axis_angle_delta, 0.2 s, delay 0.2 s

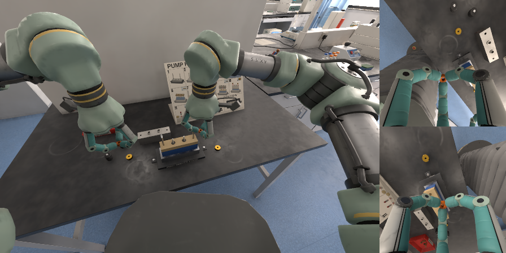R 420 -14 992, -1 0 -100, -84 54 0, 11, tips 0 -13 132, 12 7 132, -12 6 131. L 329 211 1027, 0 0 -100, 96 29 0, 11, tips 0 14 132, 12 -6 132, -12 -6 132. Base. Head 3 45. Camera 107 5 1333, 70 4 -71, 5 -100 0

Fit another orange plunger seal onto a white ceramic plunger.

right position: 2.9 6.1 -4.7; rotation: 0.02 -0.05 -1.00 7.3; gripper: 0.8; thumb: 0.0 0.1 -0.1; index: -0.1 0.0 -0.1; middle: 0.2 -0.1 -0.1
left position: 0.0 0.1 0.0; gripper: 0.8; thumb: 0.0 -0.2 0.0; index: -0.1 0.1 -0.1; middle: 0.1 0.1 0.0
base: 0.0 0.0 0.0
